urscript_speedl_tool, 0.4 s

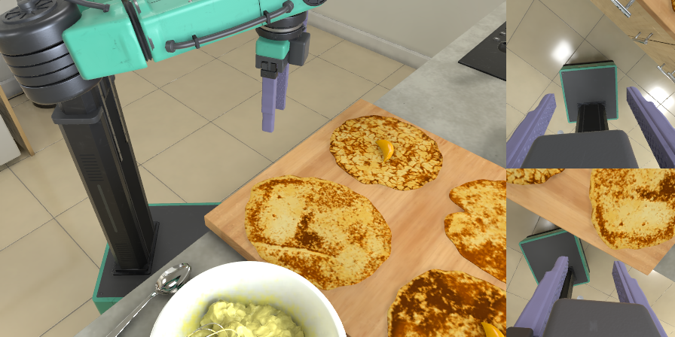R 27 424 548, -3 100 -1, -33 -2 -94, 50. L 87 414 834, 0 100 0, 1 0 -100, 80. Camera 583, -1 71 71, 100 1 0

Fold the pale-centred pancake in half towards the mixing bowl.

speedl(in_tool([0.198, 0.014, 0.105, -0.04, -0.01, 0.49]), a=5) # right
rq_move(127) # right
speedl(in_tool([0.000, 0.000, 0.000, 0.00, 0.00, 0.00]), a=5) # left
rq_move(0) # left
